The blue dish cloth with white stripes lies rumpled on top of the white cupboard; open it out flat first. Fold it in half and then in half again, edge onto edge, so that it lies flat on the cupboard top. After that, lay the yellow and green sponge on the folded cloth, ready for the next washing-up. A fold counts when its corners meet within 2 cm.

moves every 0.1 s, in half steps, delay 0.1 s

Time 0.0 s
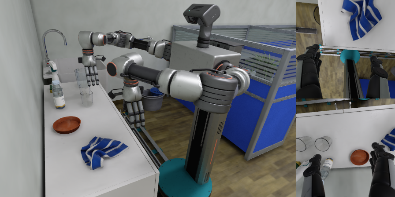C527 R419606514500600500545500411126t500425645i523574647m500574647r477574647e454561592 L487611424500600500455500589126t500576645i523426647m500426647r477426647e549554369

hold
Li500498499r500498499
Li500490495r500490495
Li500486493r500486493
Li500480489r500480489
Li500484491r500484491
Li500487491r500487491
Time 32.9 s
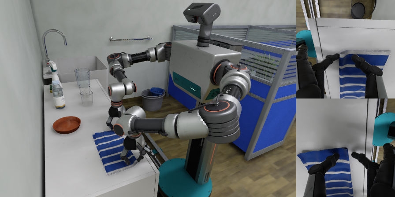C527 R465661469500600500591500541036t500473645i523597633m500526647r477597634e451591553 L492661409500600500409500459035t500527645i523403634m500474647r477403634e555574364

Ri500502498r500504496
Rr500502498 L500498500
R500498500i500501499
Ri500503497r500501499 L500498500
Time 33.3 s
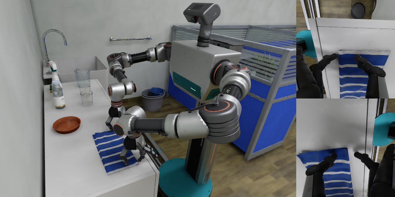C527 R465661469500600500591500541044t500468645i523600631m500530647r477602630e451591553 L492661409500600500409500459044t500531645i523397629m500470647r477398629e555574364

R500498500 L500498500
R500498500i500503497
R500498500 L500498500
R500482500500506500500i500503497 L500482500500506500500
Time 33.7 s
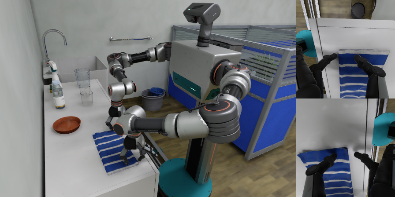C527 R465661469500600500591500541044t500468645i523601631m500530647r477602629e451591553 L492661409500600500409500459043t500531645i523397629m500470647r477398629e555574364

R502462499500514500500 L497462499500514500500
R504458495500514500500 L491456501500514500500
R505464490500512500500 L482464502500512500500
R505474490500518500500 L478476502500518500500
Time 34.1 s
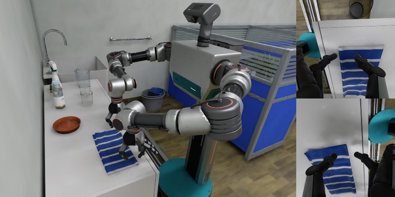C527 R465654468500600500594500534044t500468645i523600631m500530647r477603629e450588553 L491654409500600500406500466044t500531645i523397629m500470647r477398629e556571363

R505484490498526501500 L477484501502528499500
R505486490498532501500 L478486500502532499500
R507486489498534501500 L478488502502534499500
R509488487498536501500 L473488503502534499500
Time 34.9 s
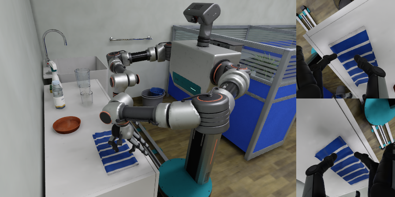C527 R468647463498600497599501488044t500468645i523600631m500530647r477603629e451587549 L480647409502600503401502512044t500531645i523397629m500470647r477398629e549570368

R510488482498534501500 L470488505502534499500
R510490482498534501500 L469490508503534501500
R509490480497534502500 L470492509503534501500
R509490477497534502500e503494479 L470492512502534499500
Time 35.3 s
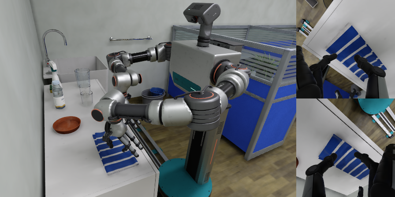C527 R470644459496600497592502462044t500468645i523600631m500530647r477603629e452588544 L473644411504600504407502538044t500531645i523397629m500470647r477398629e543570371

R511492476497532499500 L469492515502534499500
R512494474497532499500 L468494520502534499500
R513494468497534502500 L466494524503534501500e467498530
R514496465497534502500e506498480 L465496527503534501500e467496533
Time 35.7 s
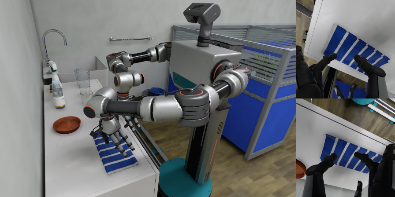C527 R472642453495600496579502439044t500468645i523600631m500530647r477603629e453587539 L466642414507600505421502561044t500531645i523397629m500470647r477398629e537571377

R514498465498534501500e512508464 L468498532503534501500
R515500464498534501500e515512460 L469498534502534499500
R512500464498534501500 L469498534502534499500
R511500465497534502500 L471500533503532501500
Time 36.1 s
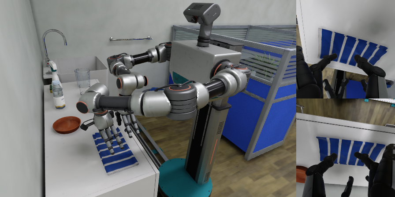C527 R476642446492600496560501420044t500468645i523600631m500530647r477603629e456588530 L459642421509600505440501580044t500531645i523397629m500470647r477398629e529571385

R512498466496532500500 L473500532501530502500
R509498477497520499500 L483500522501520502500
R505500492 L494500509500508500500
hold
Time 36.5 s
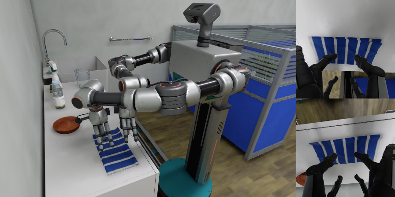C527 R478641439491600496541500409044t500468645i523600631m500530647r477603629e459589523 L453642427510599504459500591044t500531645i523397629m500470647r477398629e523572392

hold
R497526502500496500500 L499526498501494502500
R495552503500490500500 L498554497501490502500
R493564504500488500500 L498566494500490500500
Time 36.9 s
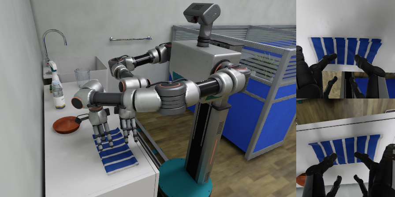C527 R478644439491600496542500409044t500468645i523600631m500530647r477603629e459591524 L453644427509599504458500591044t500531645i523397629m500470647r477398629e523573393

R494566506500492500500 L497564495500492500500
R498556504498496501500 L499556498500494500500
R500546500498498501500 L502548499
R500538500 L502536499
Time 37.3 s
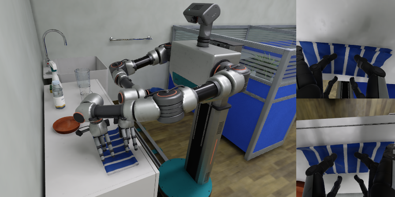C527 R477657440491599495547500412044t500468645i523600631m500530647r477603629e460598526 L452658427510599505453500588044t500531645i523397629m500470647r477398629e523581394

R500528500 L500528500
R500514500 L500516500
R501510502
R500510500
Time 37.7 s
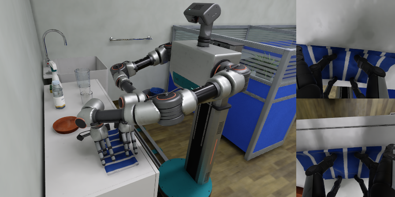C527 R477663440491599495548500412044t500468645i523600631m500530647r477603629e461600526 L453663426509599505452500588043t500531645i523397629m500470646r477398629e522584395

Lt500501500
Rt500503500i500502498m500497500 Lt500497500m500502501
Rt500505500m500495500 Lt500495500m500504501
hold
Rm500495500 Lt500495500m500504500
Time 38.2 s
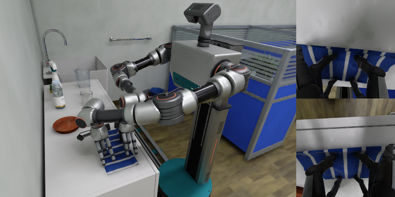C527 R477663440490599495548500412042t500469645i523600632m500528646r477603629e461600526 L453663426509599505452500588042t500530645i523397629m500471646r477398629e522584395

Rt500505500m500495500 Lt500495500m500504500
Lt500495500m500504500
Rt500505500m500496500 Lt500495500m500504501
Rm500496500 Lt500495500m500504501
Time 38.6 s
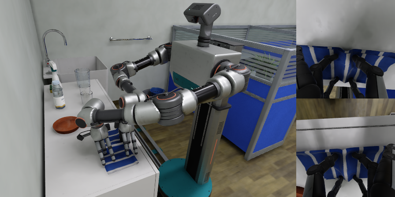C527 R477663440490599495548500412033t500472645i523600632m500523646r477603629e461600526 L453663427509599505452500588034t500525645i523397629m500474646r477398629e522584395

Rt500505500m500496500 Lt500496500m500504501
Rm500496500 Lt500496500m500504500
Rt500504500m500496500 Lt500496500m500504500
Rt500504500m500496500 Lt500496500m500504500
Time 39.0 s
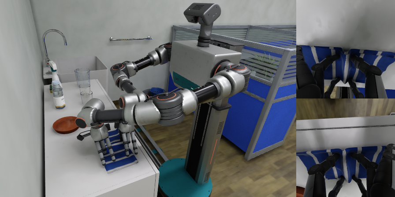C527 R477663440490599495548500412025t500476645i523600632m500519646r477603629e461600526 L453663427509599505452500588024t500521645i523397629m500479646r477398629e522584395

Rt500504500m500496500 L499510498t500496501m500503501
Rm500496500 Lt500496501m500503501
Rt500504500m500496500 Lt500496501m500503501
Rm500496501 Lt500495500m500504500
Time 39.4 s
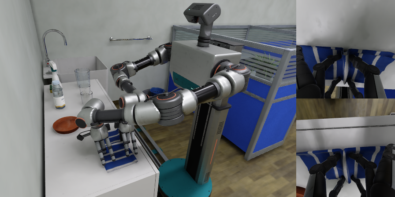C527 R477663440490599495548500412019t500479644i523600632m500515646r477603629e461600526 L453663427509599505452499588017t500517645i523397629m500482646r477398629e522584395

Rt500503501m500496501 Lt500495500m500504500
Rt500503501m500496501 Lt500495500m500504500
Rt500503501m500495500 Lt500496500
Rt500504501m500495500 Lt500496501m500503501
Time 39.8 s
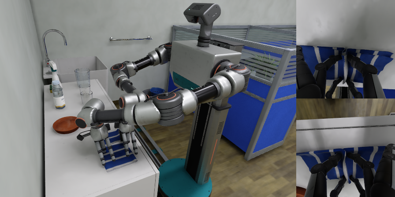C527 R477663440491599495548500412010t500482645i523600632m500510647r477603629e461601526 L453663427509599505452499588007t500511645i523397629m500487646r477398629e522584395

Rt500504500m500495500 Lt500496501m500503501
Rt500504500m500495500 Lt500501500m500504500
Rt500504500m500495500 Lm500505500
Rt500499500 Lt500495498i500501501m500506498r500501501
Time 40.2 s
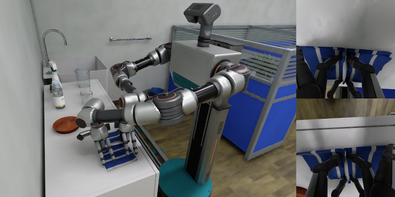C527 R477662440490599495548500412003t500485645i523600632m500506647r477603629e461600526 L453662427509599505452499588004t500510645i523397629m500488647r477398629e522584395

Rt500504499i500502498m500492497r500499501 Lt500490496i500505504m500511495r500504503
Rt500509497i500499501m500486493r500494505 Lt500487495i500506505m500515493r500506505
Rt500512496i500496504m500483491 Li500506505r500506505
Ri500494505r500494505 Li500506505r500506505
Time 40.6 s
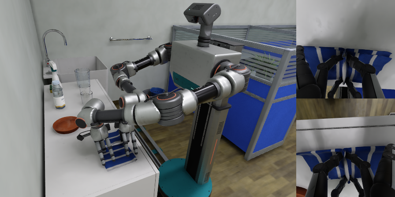C527 R477662440491599495548500412001t500485645i523599632m500504647r477601630e461601526 L453663427509599505452499588000t500508644i523401632m500490646r477401632e522584395

Ri500493505r500494505 Li500506505r500506505
Ri500493505r500494505 Li500507505r500507505
R500508500r500493505 L499508498i500507504r500507505
R500496500i500495503r500493504 L499496498i500507504r500504503
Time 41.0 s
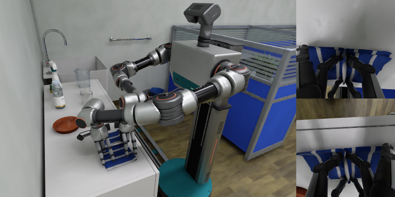C527 R477662440491599495548500412000t500486645i523592638m500504647r477594636e461601526 L453663427509599505452499588000t500508644i523407637m500490646r477407637e522584395

R497482499r500495503 L499480498i500507504r500504502
R497470499i500496502r500494503e494480499 L499470498i500507504r500501501
R503468501i500496502r500493504e493474500 L502468499i500507504
R503480501i500496502e496484498 L502480499r500502501
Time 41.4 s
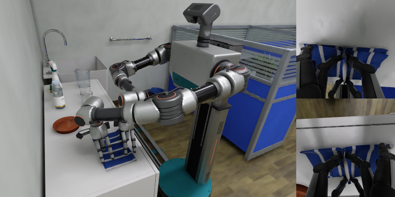C527 R476659440491599495548500412000t500486645i523586641m500504647r477587641e460598526 L452659426509599505452500588000t500508644i523416642m500490646r477413641e523582394

Ri500496502r500494503e500498500 L500496500i500504502r500501500
Ri500496502
Ri500496502 Lr500502501
Rr500498501 Lr500504502
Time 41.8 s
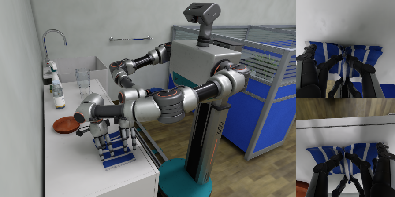C527 R477656440491599495548500412000t500486645i523582643m500504647r477580644e460596526 L452657426509599505452500588000t500508644i523421645m500490646r477414641e523580394

Ri500497501 Li500501500r500505503
hold
Lr500503501
R498494504 L498494504
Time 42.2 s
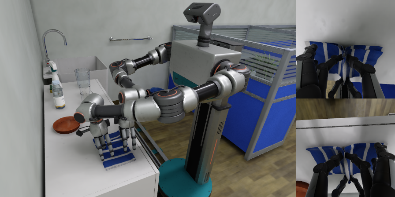C527 R477656440491599495548500412000t500486645i523578645m500504647r477578645e460596526 L453657426509599505452500588000t500508644i523422645m500490646r477418644e523581394

R491470520 L490470518
R482446535 L482444535r500503501
R478432544 L478432544
R478432544 L480430546r500502501
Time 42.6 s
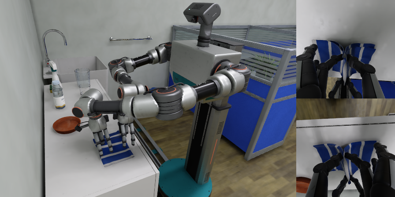C527 R474648445491599495548500412000t500486645i523578645m500504647r477578645e456591532 L450648432509599505452500588000t500508644i523422645m500490646r477421644e520575398

R480436536 L481436538
R485444529 L485444529
R487446525 L487446525
R489448524 L489448524
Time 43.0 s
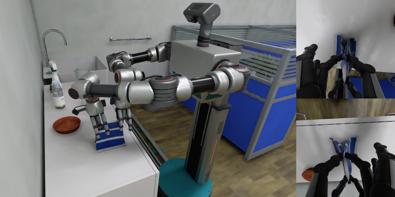C527 R471636452491599494548499412000t500486645i523578645m500504647r477578645e453586538 L446636439509599505452500588000t500508644i523422645m500490646r477422645e517570403

R491452520 L491454520
R492464514 L492464514
R500488500 L500486500
R506510487 L506510487
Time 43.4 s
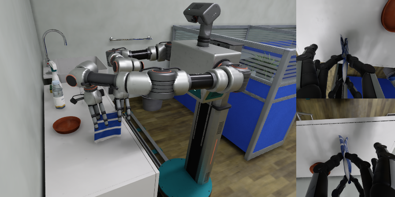C527 R469625457491599494548499412000t500486645i523578645m500504647r477578645e451581542 L444625443509599505452500588000t500508644i523422645m500490646r477422645e515565407

R510528475 L510530475
R514538470 L514538470
R516538466 L516538466
R520534461 L519534459
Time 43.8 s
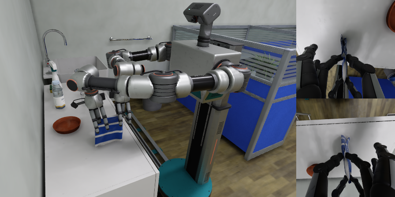C527 R471630452491600495548500412000t500486645i523578645m500504647r477578645e453583537 L447631439509599505452500588000t500508644i523422645m500490646r477422645e517568403

R526532451 L526532451
R527532442e522508446 L528532444
R529534441 L529534441
R528540444 L529540441
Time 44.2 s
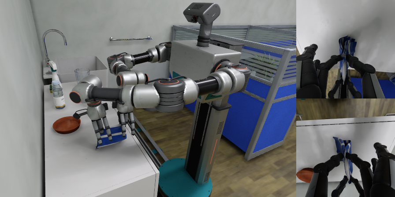C527 R476638441491600495548500412000t500486645i523578645m500504647r477578645e457586526 L452638428509599505452500588000t500508644i523422645m500490646r477422645e523571393

R528548444 L527548445
R528552447 L525552446
R524550449 L525550446
R526548451 L524546449
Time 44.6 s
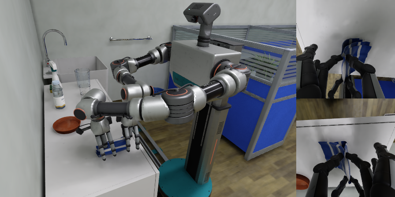C527 R483649427491600496548500412000t500486645i523578645m500504647r477578645e466593512 L458650414509599505452500588000t500508644i523422645m500490646r477422645e531577383

R524542452 L523542454e521512477
R522538456 L522538456
R519532462 L519530459
R516524469 L516524469
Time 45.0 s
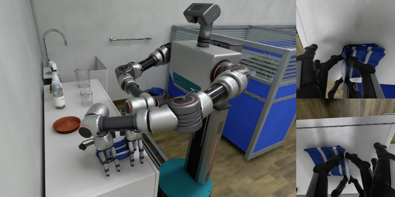C527 R487658418491600496548500412000t500486645i523578645m500504647r477578645e473596504 L463658405509599505452500588000t500508644i523422645m500490646r477422645e535580379

R508512483 L508514483
R502502496
hold
hold
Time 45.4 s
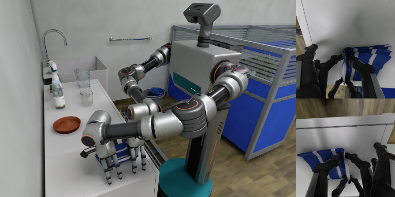C527 R489661414491599495548500412000t500486645i523578645m500504647r477578645e477598501 L465661400509599505452500588000t500508644i523422645m500490646r477422645e537581377

hold
Rt500506497i500505497m500492494r500505497 Lt500496497i500494497m500508496r500494497
Rt500494499i500514492m500509499r500514492 L500498500t500510500i500486492m500494500r500485491
Rt500486500i500522486m500522500r500523485 Lt500520501i500478487m500484501r500483490
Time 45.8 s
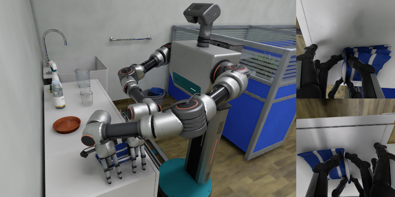C527 R489661414491599495548500412000t500486645i523578645m500504647r477579645e476598501 L465661400509599505452500588000t500508644i523422645m500490646r477422645e537581377

Rt500483501i500518489m500524501 Lt500522501i500483489m500481501r500486491
Rt500487501i500513491 Li500488491r500489492
Ri500506495m500509500r500506495 Lt500508500i500495495m500493500r500492494
Rt500497500 Lr500494495
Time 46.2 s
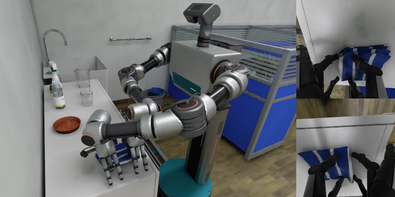C527 R489661414491599495548500412034t500473645i523600632m500525647r477600631e476598501 L465661401509599505452500588035t500527645i523403634m500474647r477405635e537581377

Lr500496497
Ri500503497
R500498500i500503498
L500498500
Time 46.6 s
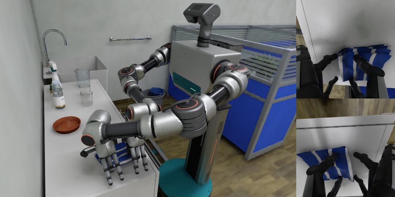C527 R489661414491599495548500412040t500470645i523600632m500528647r477603629e476598501 L465661401509599505452500588040t500529645i523402633m500472647r477398629e537581377

R500498500i500503497
R500498500 L500498500
R500494500i500501499 L500494500
R500472500 L502472499
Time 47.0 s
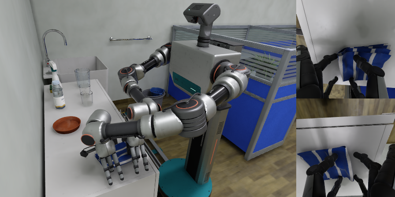C527 R489660414491599495548500412040t500470645i523603629m500528647r477603629e476597501 L465660401509599505452500588040t500529645i523402633m500472647r477398629e537581377

R498446504e486466504 L503448498
R487436525 L512434493
R475438547 L521432484498500501500
R462444564502502496500 L526442481
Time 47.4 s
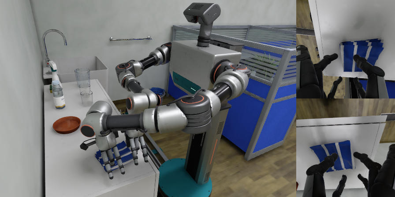C527 R487649418491599495548500412040t500470645i523603629m500528647r477603629e473592503 L467649399509600505452500588040t500529645i523402633m500472646r477398629e539575375

R456452576504502495500 L529452479499502503500
R452454580504502495500 L530456476498502504500
R453456582504502495500 L532456475498502504500
R451456583504502495500 L533458477
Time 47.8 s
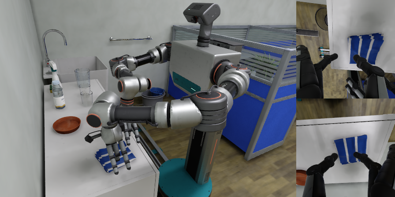C527 R477637437494600496547499412040t500470645i523603629m500528647r477603629e459587522 L474636393505600503454500589040t500529645i523402633m500472646r477398629e550567367

R451456583504502495500 L533456477498500501500
R451456583504500495500e468472577 L532456475499502503500
R453456582504500495500e473468577 L533456474499502503500
R454456581504502495500 L534456476497502502500
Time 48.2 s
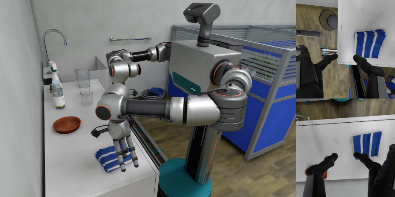C527 R467628453497600497546499411040t500470645i523603629m500528647r477603629e453583536 L481628389503600502454499589040t500529645i523402633m500472646r477398629e557564363

R453458579e483466577 L533458477498502501500
R458462572505502497500e487450572 L528462480499500503500
R465468560e493458559 L524468482e517490494
R471474547503502498500 L518476484e520492494
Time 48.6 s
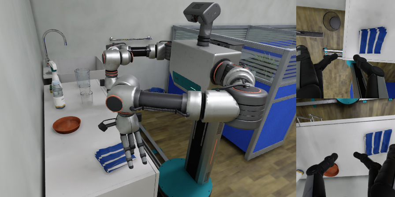C527 R458619469499600499545500411040t500470645i523603629m500528647r477603629e449575553 L488619384500600500455500589040t500529645i523402633m500472646r477398629e566559359

R478480536 L514482489500502500500
R487490520 L507488493
R497498507502500499500
R500500500 L500500500500500500500
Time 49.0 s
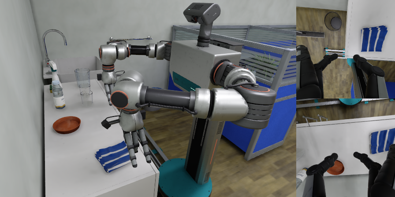C527 R454615476500600500545500411040t500470645i523603629m500528647r477603629e448572561 L490615382500600500455500590040t500529645i523402633m500472646r477398629e570558358

L500502500
R501502497 L498504501
R508516483496500500500 L485518517498500497500
R518534465491500501500 L466534536496500493500
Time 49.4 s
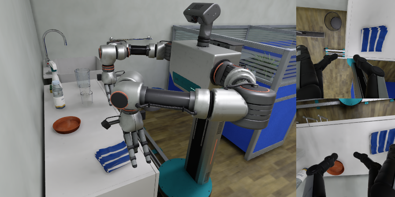C527 R455616475500600500545500411040t500470645i523603629m500528647r477603629e448572560 L490616382500600500455500590040t500529645i523402633m500472646r477398629e570558358

R522550453488498500500 L453548549494500490500
R526558443487498501500 L445556556494500490500
R529558441487500501500 L445558559494502490500
R532558442487500501500 L448558559494502490500
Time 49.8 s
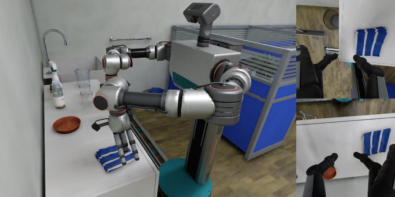C527 R460627464499600492545493411040t500470645i523603629m500528647r477603629e449579554 L479627393508600496456508589040t500529645i523402633m500472646r477398629e554561365

R531558440485498502500 L448558559492500491500
R531558440485498502500 L447558558492500491500
R530556443485500502500 L447556558494502490500
R528554444487500501500 L450554555495502492500
